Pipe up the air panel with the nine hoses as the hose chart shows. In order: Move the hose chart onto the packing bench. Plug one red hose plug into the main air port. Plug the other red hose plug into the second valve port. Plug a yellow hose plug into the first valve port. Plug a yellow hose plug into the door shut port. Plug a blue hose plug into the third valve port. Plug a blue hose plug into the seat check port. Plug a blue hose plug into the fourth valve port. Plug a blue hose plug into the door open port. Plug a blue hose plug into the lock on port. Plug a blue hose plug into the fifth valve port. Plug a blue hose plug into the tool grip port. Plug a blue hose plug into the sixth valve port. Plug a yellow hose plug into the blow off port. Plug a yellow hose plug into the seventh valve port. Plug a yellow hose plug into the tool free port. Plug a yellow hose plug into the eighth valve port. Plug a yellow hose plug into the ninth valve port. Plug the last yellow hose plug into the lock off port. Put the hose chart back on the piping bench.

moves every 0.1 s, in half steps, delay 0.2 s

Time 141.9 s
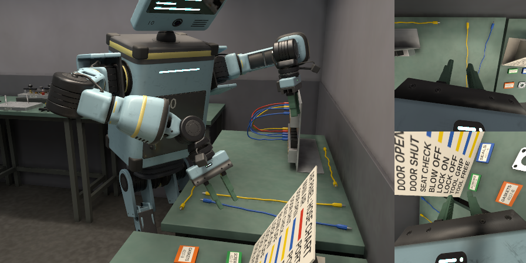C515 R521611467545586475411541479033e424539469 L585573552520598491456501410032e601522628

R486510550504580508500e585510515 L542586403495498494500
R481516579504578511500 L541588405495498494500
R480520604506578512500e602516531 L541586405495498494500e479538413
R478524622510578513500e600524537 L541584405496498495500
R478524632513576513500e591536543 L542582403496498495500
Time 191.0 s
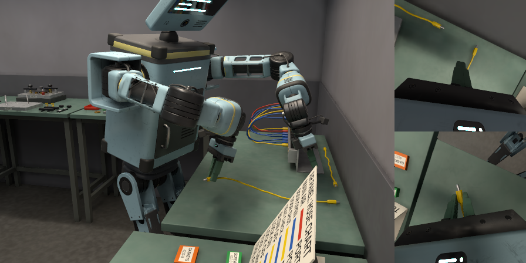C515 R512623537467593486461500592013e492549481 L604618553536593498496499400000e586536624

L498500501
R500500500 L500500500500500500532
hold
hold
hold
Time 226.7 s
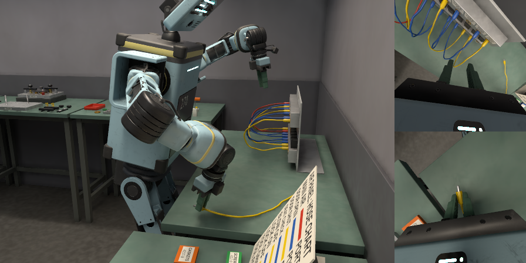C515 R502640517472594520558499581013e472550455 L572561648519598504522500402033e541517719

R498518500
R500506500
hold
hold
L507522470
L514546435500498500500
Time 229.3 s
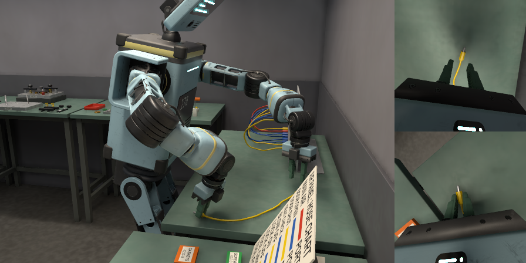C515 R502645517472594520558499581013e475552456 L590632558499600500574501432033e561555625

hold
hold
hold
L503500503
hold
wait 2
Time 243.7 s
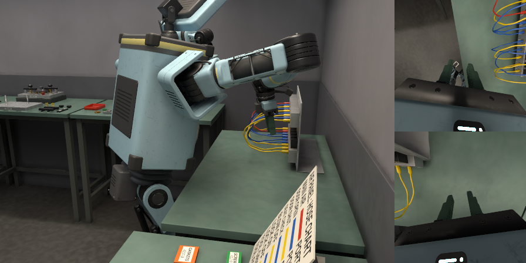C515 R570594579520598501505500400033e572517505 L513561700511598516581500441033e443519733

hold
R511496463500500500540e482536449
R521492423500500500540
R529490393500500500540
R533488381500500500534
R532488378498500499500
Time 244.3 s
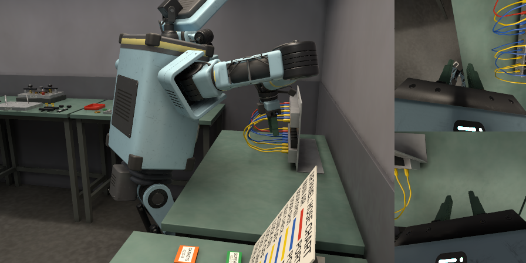C515 R572593571519598501505500400047e568523495 L513561701511598516581500441033e444519733

R533488377498502499500
R534484375498510499500
R530480373496518498500
R521470373492532498500
R513464371489546499500
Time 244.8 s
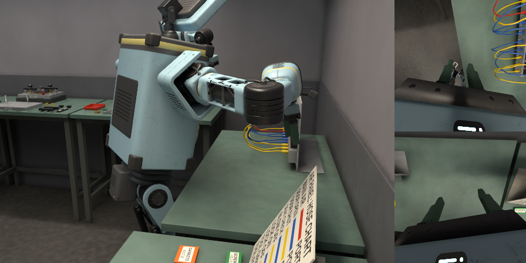C515 R581589539519598502503501400081e539546467 L513561700512598516581500441033e443519733

R506458371487550500500e443504483
R502454371486550501500e452476483
R497450371485550503500e455460482
R494454374485548503500e458454486
R490460372485550503500e457444488
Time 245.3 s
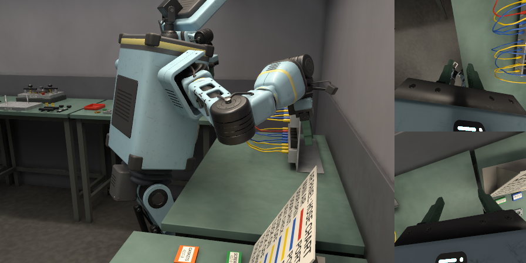C515 R583579504518598487466494406081e521552461 L513561700512598516581500441033e443519733

R485468369484552505500e457436490
R478476369485552508500e459428496
R472488371485552510500e465422501
R469500372487554511500e473416508
R464508373487552511500e484412512
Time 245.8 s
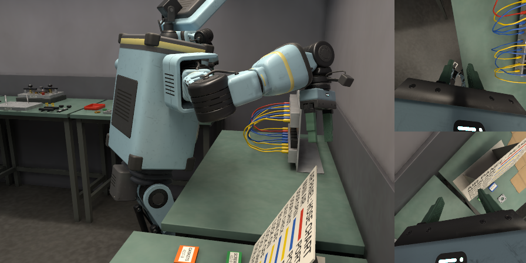C515 R579570470502595470428480433081e509537458 L513561700512598516581500441033e443519733

R459516378489552512500e504414518
R459520382491554513500e522436519
R463520396491554516500
R468518412493554517500
R471516436496556520500e568504509
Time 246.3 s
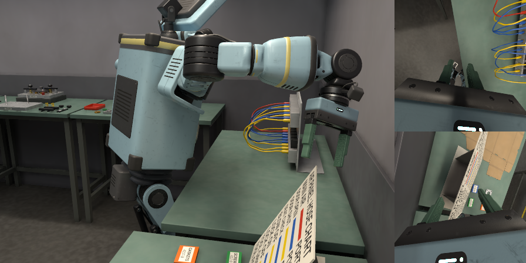C515 R569573436474590466409465477081e506516462 L513561700511598516581500441033e443519733

R478512461497554521500e577500517
R492506482498534512500e554500513
hold
hold
hold
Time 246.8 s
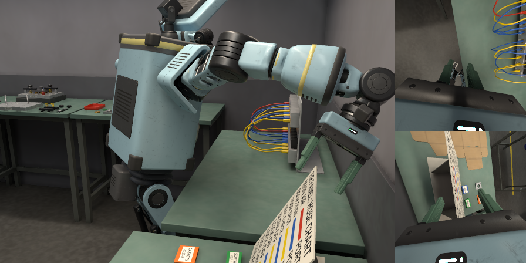C515 R562576421448583481415450518081e523517464 L513561700512598516581500441033e443519733

R486524501500508500500
R476546503500514500500
R478554502500510500500
R488550500500506500500
R495548502
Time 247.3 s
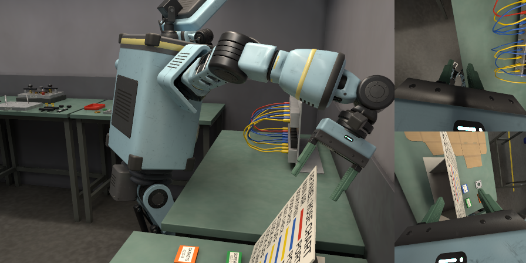C515 R559581422446583485417450524081e522517464 L513561700511598516581500441033e443519733

R500544500
R500528500
hold
hold
R500498500500500500460
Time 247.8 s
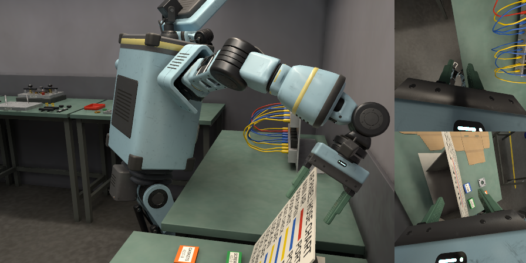C515 R558592422445583486417450526081e523521464 L513561700511598516581500441033e443519733

R500500500500500500460
R502500501500500500460
R500500500500500500460
R500500500500500500460
R500500500500500500465
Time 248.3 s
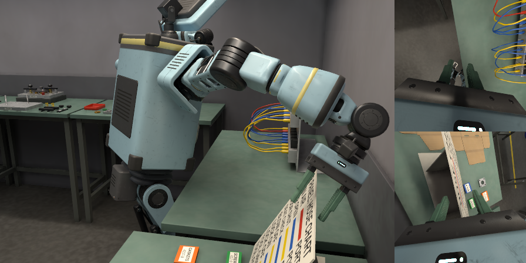C515 R558592422446583486417450526050e523521464 L513561700511598516581500441033e443519733

hold
hold
hold
hold
hold
hold
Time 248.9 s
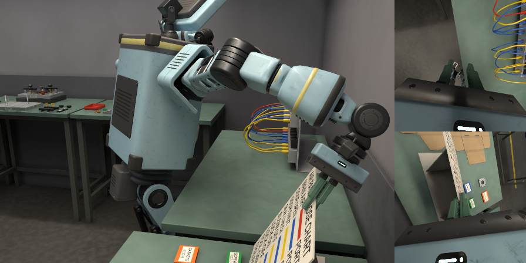C515 R558592422446583486417450526003e523521464 L513561700511598516581500441033e443519733

R498500499
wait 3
R481466506
R463434509e448456499
R440416513e430446503
R429422518e423444508
R416436520
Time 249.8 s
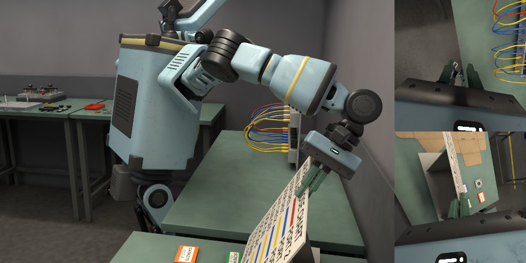C515 R553584423446583486417451526003e518516463 L513561700512598516581500441033e443519733

R406452522
R408470523
R421482519
R455490512
R485496503
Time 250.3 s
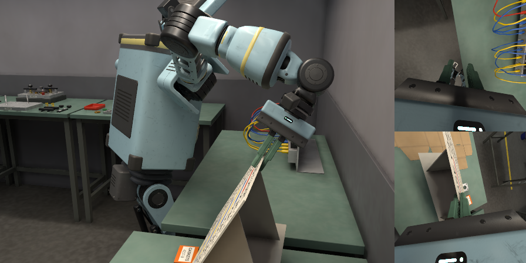C515 R532571428446583486417451526003e495502468 L513561700511598516581500441033e443519733

hold
hold
hold
R499498502
R499498502501500503500 B498502503
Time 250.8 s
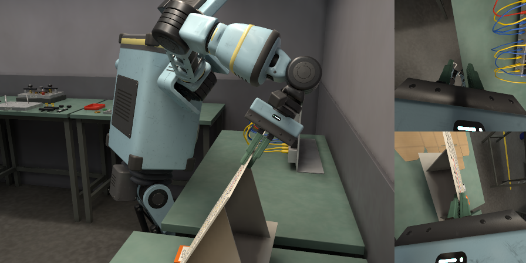C515 R526570429446583486417451526003e490500469 L513561700511598516581500441033e443519733

B492507514
B482514528
B473521542
B466526552
B462529559
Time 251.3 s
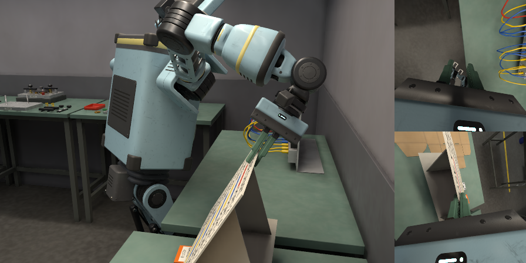C515 R529571432446582484417449523003e491500471 L506561703510598517583501445033e433519733

B460531563
B461530562
B464527556
B470523547
B477518536
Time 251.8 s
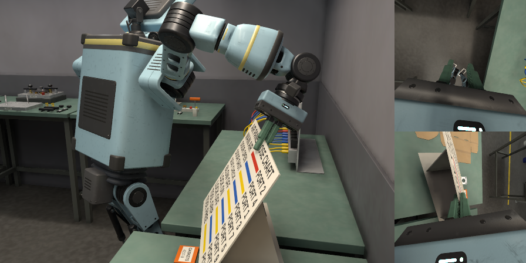C515 R537570453451583473414450504003e492500482 L455561711507598519593500464033e379519725

B487511522
hold
hold
hold
hold
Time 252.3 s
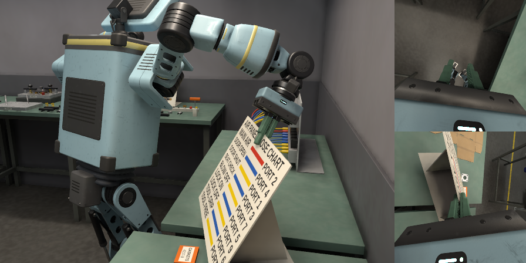C515 R539570463454583467414450494003e491500488 L428561711505598519597500475033e351519716

hold
hold
hold
hold
hold
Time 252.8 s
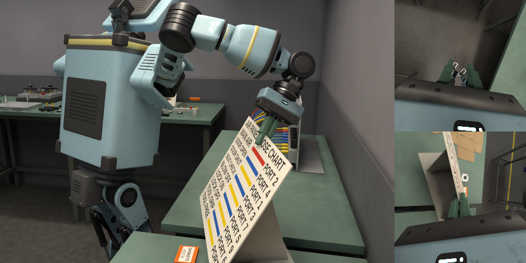C515 R539570463454583467414450494003e492500488 L429561711505598519597500475033e352519716

hold
R492500541
R486500580500502500500
R481500602501504502500
R479500609501506502500
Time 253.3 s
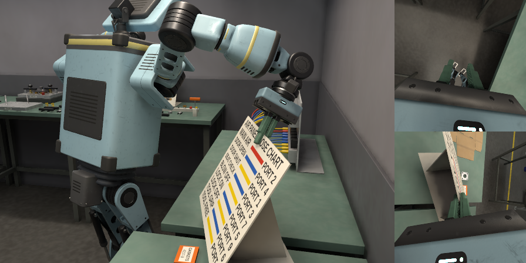C515 R539570469454583467413450494003e491499488 L429561711505598519597500475033e352519716

R481502610501506502500
R481504610501508502500e514496507
R480504613501508502500e521498506
R480502613501506502500e528498508
R480502613500508503500
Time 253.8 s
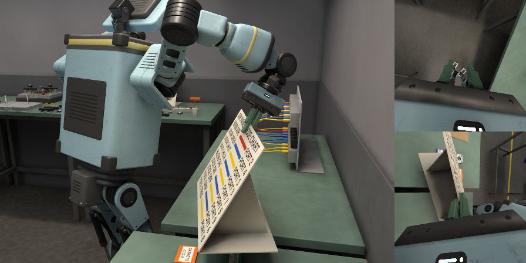C515 R534571497453583470413450500003e491495490 L429561711505598519597500475033e352519716

R479502612500508503500
R480502613501508502500
R480502613501508502500
R479504615501508502500
R478504613501508502500
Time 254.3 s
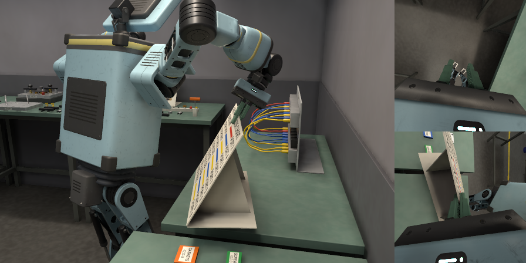C515 R528571527450583473414450506003e501495493 L429561711505598519597500475033e352519716

R480504613501508502500
R479502612501508502500
R479502612501508502500
R481502608504508502500
R484502592503506503500
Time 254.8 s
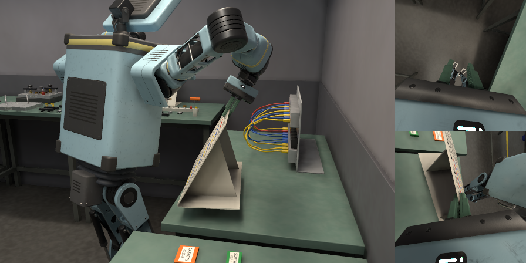C515 R523572557449583476414451512003e521501501 L429561711505598519597500475033e352519716

R485502575503506503500
R487502566503506503500e544520546
R489500567e530472561
R487500574501504502500e523444580
R486500583500504500500
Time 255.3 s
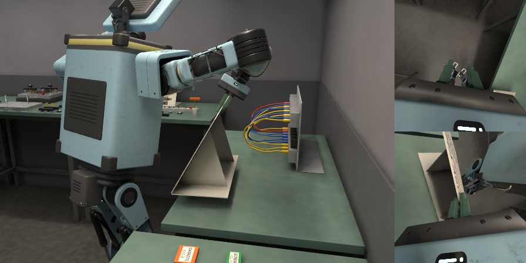C515 R519573578447583480415450516003e539514512 L429561711505598519597500475033e352519716

R486504593500506500500
R490508603
R506522594501504502500
R534542571
R564550535
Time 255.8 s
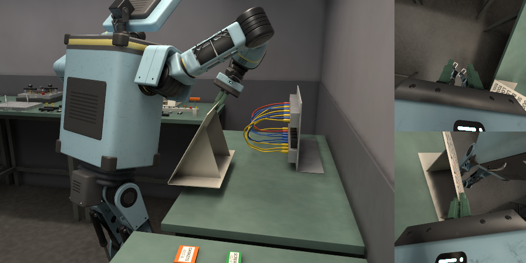C515 R516575602447583482416450519003e545499538 L429561711505598519597500475033e352519716

R588544502
R600532482
R602520475
R590508479
R572504483
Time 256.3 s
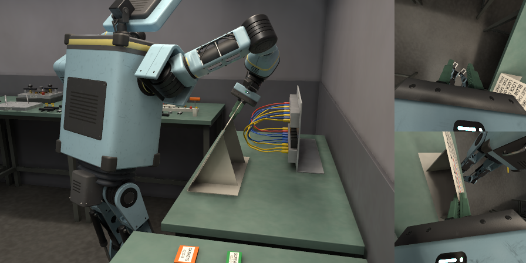C515 R537585606446582483416450520003e550504549 L429561711505598519597500475033e352519716

R546506490
R519510495
R504516499502498499500
R502522499
R502526499
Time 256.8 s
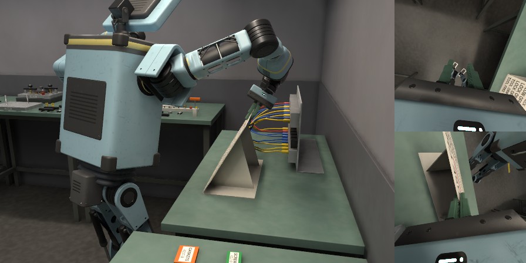C515 R550586603446582482416449521003e551508550 L429561711505598519597500475033e352519716

hold
hold
hold
R502524499502498499537
R502514499
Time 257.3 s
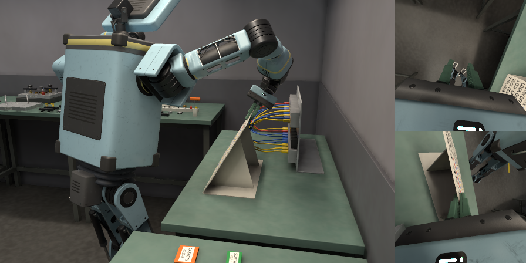C515 R550586603446582482416449521003e551508550 L428561711505598519597500475033e352519716

R503498500500500497500
R512464505
R522450508
R532446513
R537446513
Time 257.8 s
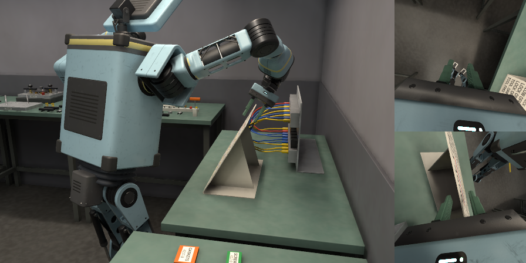C515 R552584603447583483416450521040e551507550 L429561711505598519597500475033e352519716

R533452511
R525462508
R512478505
hold
R500502500
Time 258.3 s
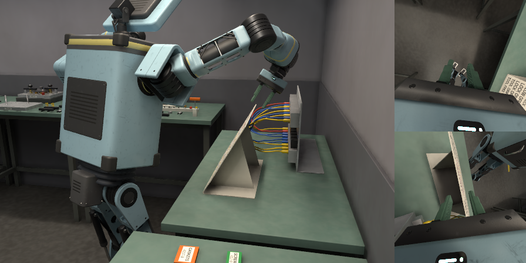C515 R560571606447583483416450520040e550503553 L429561711505598519597500475033e352519716

hold
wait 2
R500502500
hold
R503502500
hold
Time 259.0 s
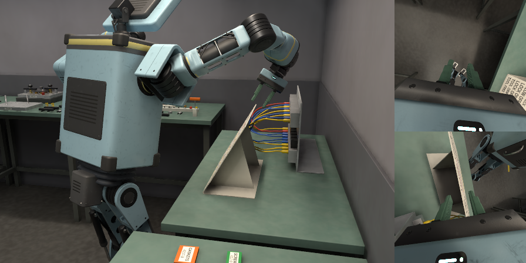C515 R560571606447583482416450520040e550503554 L429561711505598519597500475033e352519716

hold
hold
R500498494501470502494
R502496490503440500500
R505496493503426500500
R506496492503424500500
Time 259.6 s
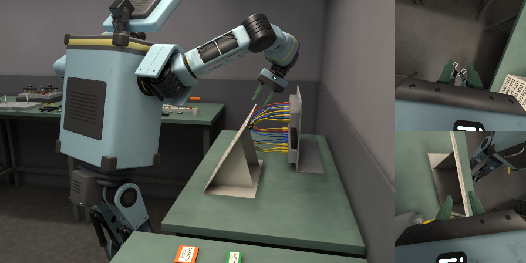C515 R560571606447583481415450518039e550503555 L429561711505598519597500475033e352519716

R508488488503422495500
R510476484508424491500
R509456479511426488500
R507444474514426488500e484478438
R505434472518426490500e484488419
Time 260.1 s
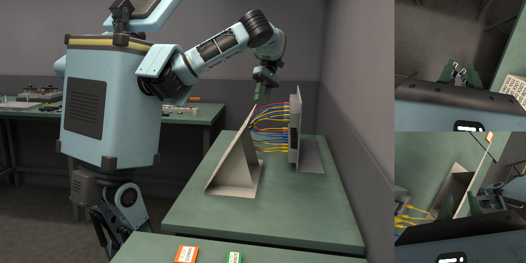C515 R562568602477586454425454452034e548499559 L429561711505598519597500475033e352519716

R507434474519426492500e476486413
R504446481522428495500e474492417
R502460490523428496500
R502478499524428501500
R502492506525428505500
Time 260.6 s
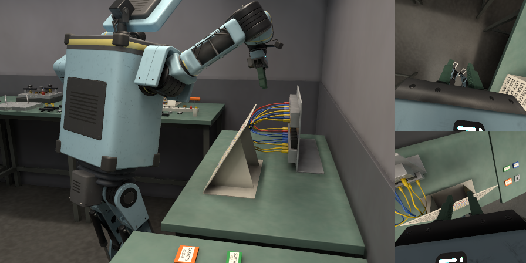C515 R563552596514594468473473408034e542495538 L429561711505598519597500475033e352519716

R502496509525432508500
R499496508526438509500
R497496505516462507500
R498500501
hold
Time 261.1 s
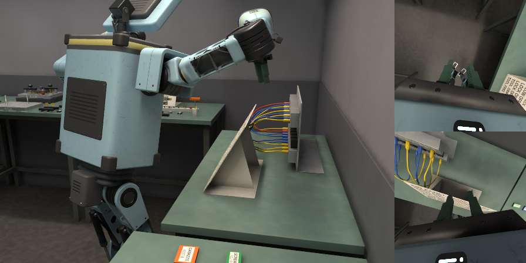C515 R564549597520598505535497407034e542510520 L429561711505598519597500475033e352519716

hold
hold
hold
hold
hold
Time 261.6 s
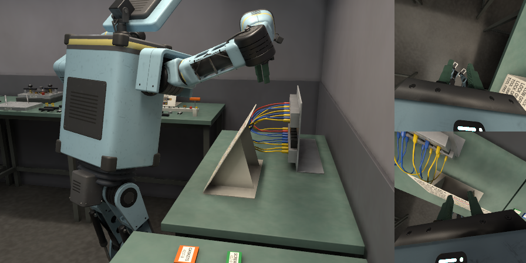C515 R563549597518598508541500409034e542512519 L429561711505598519597500475033e352519716

hold
hold
hold
hold
hold
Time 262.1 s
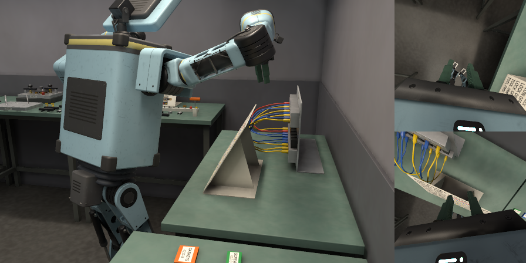C515 R563549597518598508540500409034e542512519 L429561711505598519597500475033e352519716

hold
hold
hold
hold
hold
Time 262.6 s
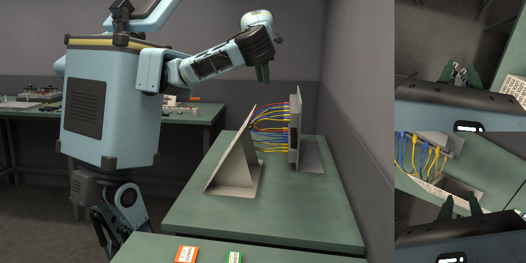C515 R563549597518598508540500409034e542512519 L429561711505598519597500475033e352519716

done
